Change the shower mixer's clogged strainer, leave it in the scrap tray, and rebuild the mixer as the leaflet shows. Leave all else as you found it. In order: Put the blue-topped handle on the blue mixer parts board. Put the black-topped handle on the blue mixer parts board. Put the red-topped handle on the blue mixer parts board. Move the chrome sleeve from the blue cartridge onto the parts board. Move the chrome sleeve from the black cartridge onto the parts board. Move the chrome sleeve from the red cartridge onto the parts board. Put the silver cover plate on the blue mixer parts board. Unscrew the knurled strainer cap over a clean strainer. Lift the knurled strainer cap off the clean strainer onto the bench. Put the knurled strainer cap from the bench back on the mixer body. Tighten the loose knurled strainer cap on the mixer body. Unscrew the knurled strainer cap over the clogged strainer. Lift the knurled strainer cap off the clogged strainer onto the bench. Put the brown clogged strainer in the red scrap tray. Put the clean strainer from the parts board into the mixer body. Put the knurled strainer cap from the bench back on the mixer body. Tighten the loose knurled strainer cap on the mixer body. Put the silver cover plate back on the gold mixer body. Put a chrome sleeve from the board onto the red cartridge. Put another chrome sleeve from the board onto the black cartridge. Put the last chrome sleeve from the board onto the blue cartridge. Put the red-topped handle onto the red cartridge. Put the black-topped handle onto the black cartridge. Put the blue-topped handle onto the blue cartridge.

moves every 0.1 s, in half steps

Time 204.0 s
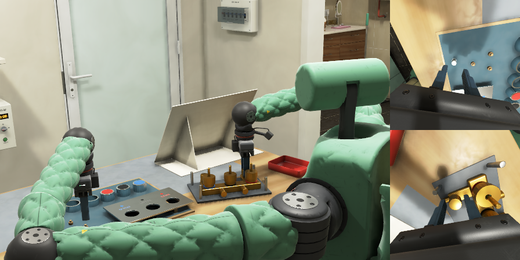C517 R541683688500600501508501400042e657614738 L420674591501600499476501597035e429633466

hold
hold
hold
R500496497501508502496
R500496497500518503500
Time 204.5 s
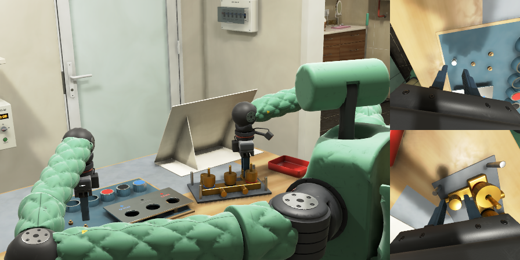C517 R541683688500600502506502400042e657615737 L420674591501600499476501597035e429633466

R502496499500528503500
R502496499500536500500
R502496499500552500500e490490500
R500496500500568500500
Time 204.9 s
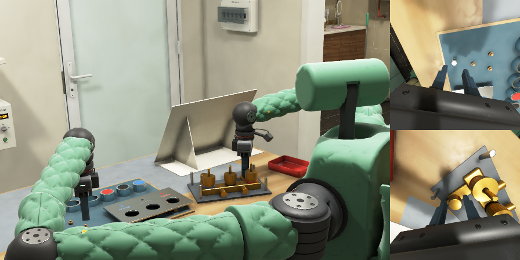C517 R541683688499600502479501402038e658615737 L420674591501600499476501597035e429634466

R502496499500582500500
R502498499500590500500e488490501
R502498499500596500500
R500496497500596500500e490508503
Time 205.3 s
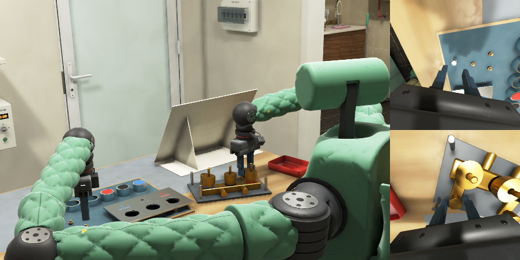C517 R541683689501600502425502434038e658614737 L420674591501600499476501597035e429633466

R502498496500596500500
R502498499500596500500
R502494499500594500500
R502496499500594500500e490492503
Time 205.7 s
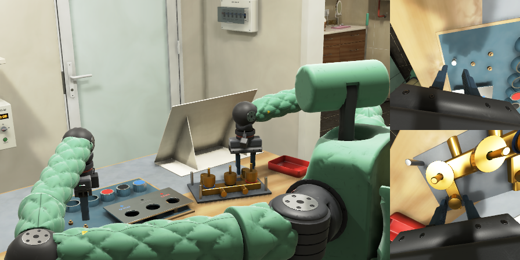C517 R542683689502600501400502497038e658616737 L420674591501600499476501597035e429634466

R500496497500594500500
R500498497500596500500e488488501
R500500497500596500500
R500496497502594499500
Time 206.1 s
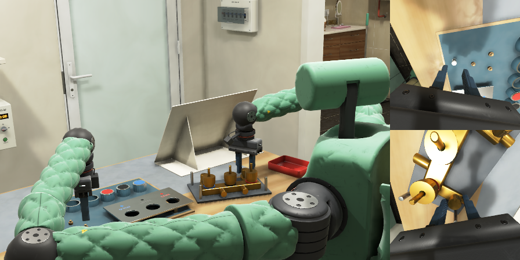C517 R543683689502600499421502561038e658615737 L420675591501600499476502597035e429633466

R502498499502596499500e489490499
R502496499501594502500
R500496497501594502500
R502496496500596500500e489510506
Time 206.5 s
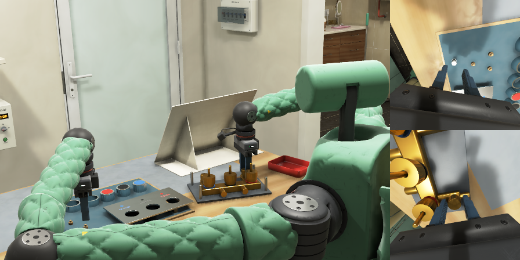C517 R543683689501600499478501597038e658615737 L420674591501600499476501597035e429634466

R503498498500596500500
R502498499500594500500
R502496499500596500500e490494503
R500496497500594500500
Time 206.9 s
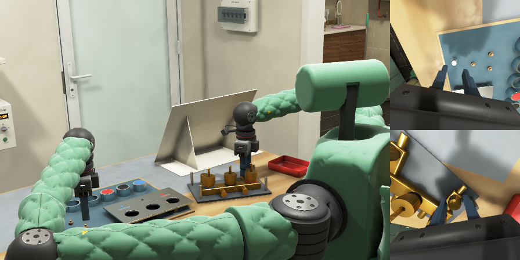C517 R544683688500600498546502589038e658616737 L420674591501600499476502597035e429634466

R502496499500594500500e490490500
R502498499500592500500
R502496499500588500500
R502498499500580500500e488490501
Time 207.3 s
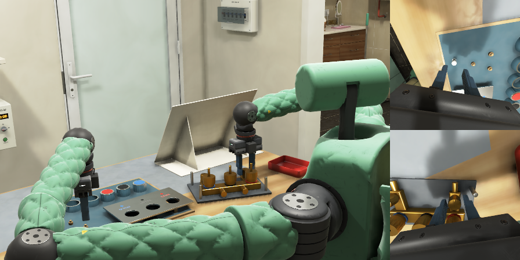C517 R543683687499600498591502542038e659616737 L420674591501600499476501597035e429634466

R502498499500560500500
R500496497502544499500
R500498497500524500500
hold
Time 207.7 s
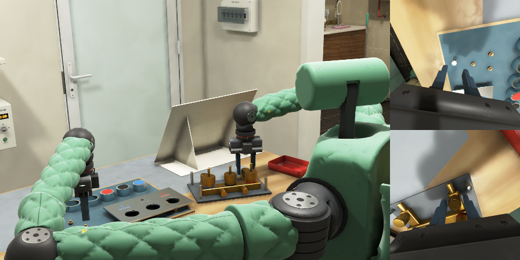C517 R543683687499600499600501509038e658614737 L420674591501600499476501597035e429633466

hold
hold
R502498496502500499462
hold
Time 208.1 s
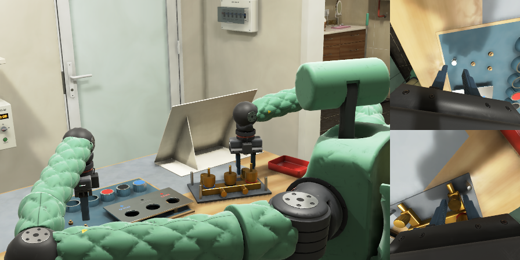C517 R543683687499600499600501509034e658615737 L420674591501600499476501597035e429633466

R500498497500500500500
hold
hold
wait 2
R503498498500484500500
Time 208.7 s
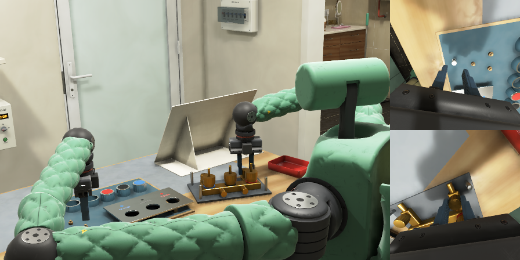C517 R543683687499600499600501510027e658614737 L420674591501600499476501597035e429633466

R502498496500466500500
R502498496500446500500e493498500
R503498498500430500500
R503498498500416500500
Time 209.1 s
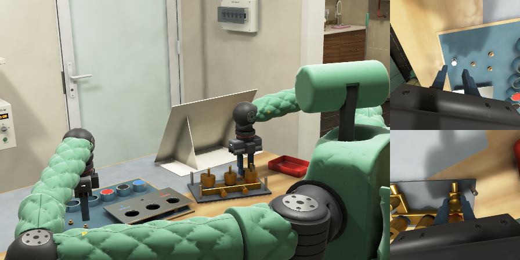C517 R543683687499600498587501549027e658615737 L420674591501600499476501597035e429634466

R503498498500406500500e491500504
R503498498500402500500
R503498498500402500500
R503498498500402500500e491502502
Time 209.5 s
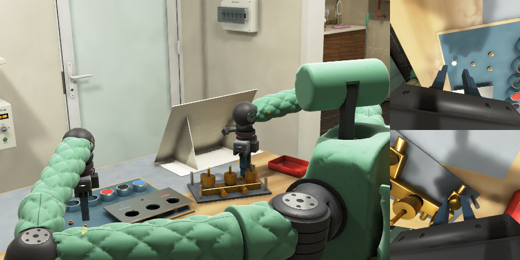C517 R544683688500600498535501594027e658616738 L420675591501600499476502597035e429634466

R503498498500400500500
R502498496500402500500
R502498496500402500500e490500503
R502498496500400500500
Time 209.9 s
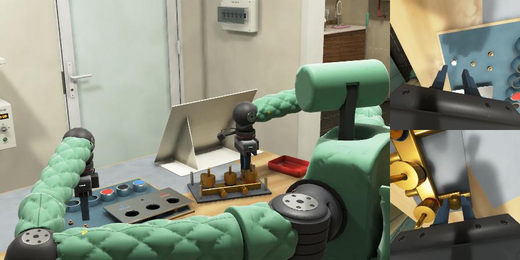C517 R543683689501600499466501594027e658617738 L420674591501600499476501597035e429634466

R505498496500402500500e490500503
R503498498500402500500
R502498496500402500500
R502498496500402500500e488500501
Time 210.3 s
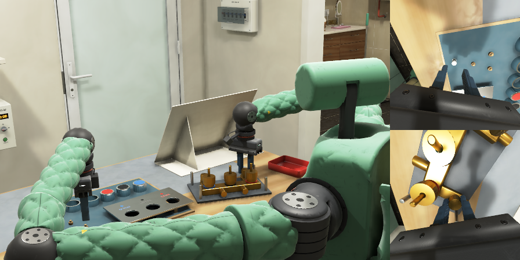C517 R543683689502600500413501550027e658618738 L420674591501600499476501597035e429633466

R502498496500402500500
R502498496500402500500
R503498498500402500500e490500503
R502498499500402500500
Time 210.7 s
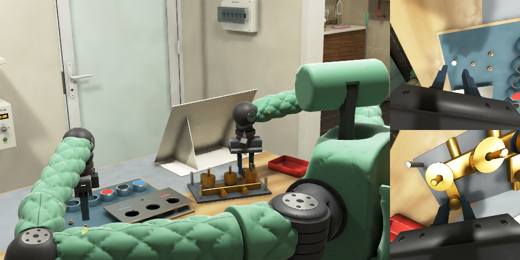C517 R542683689501600501402501482027e658619738 L420674591501600499476501597035e429634466

R502498499500402500500
R502498499500402500500e487502503
R502498499500402500500
R500498497500402500500
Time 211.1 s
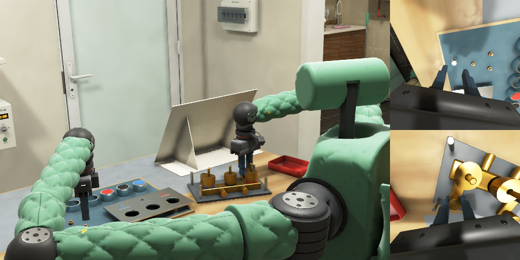C517 R541683688500600501437501422027e658620738 L420674591501600499476501597035e429633466

R500498497500406500500e488500501
R502498499500410500500
R502498499500418500500
R502498499500436500500
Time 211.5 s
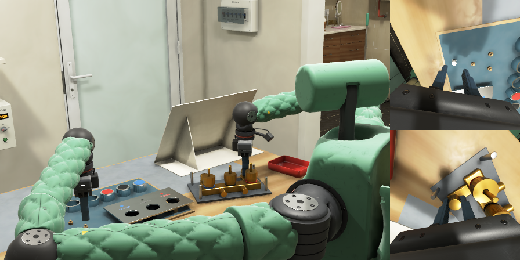C517 R541683688499600501494501400027e658621738 L420674591501600499476501597035e429634466

R500498497501456502500e488494501
R500498497501476502500
hold
hold
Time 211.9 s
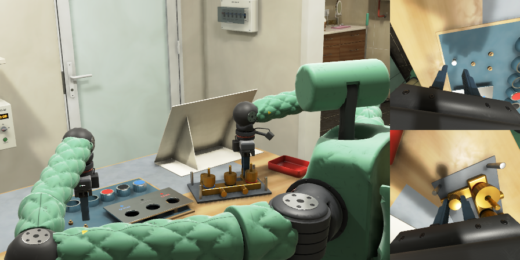C517 R541683688499600501509501400027e658620738 L420674591501600499476501597035e429634466

R502498499
R502498499500500500500
hold
R502496499
R500494497
R500492497
R502492499
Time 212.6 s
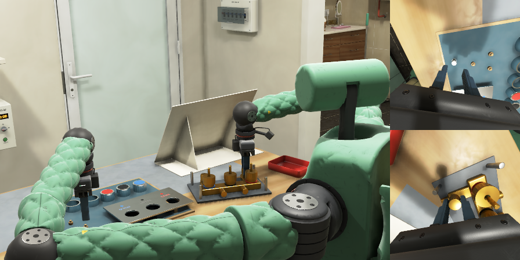C517 R541682688499600501509501400027e658620738 L420674591501600499476501597035e429634466

R502492499
R502492499
R500492497
hold
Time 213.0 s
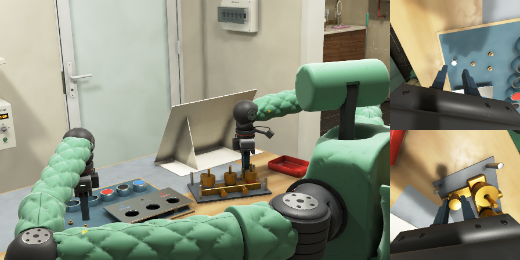C517 R541682688499600501509501400027e658620738 L420674591501600499476501597035e429634466

hold
hold
R502490499
R502484499
R502476499
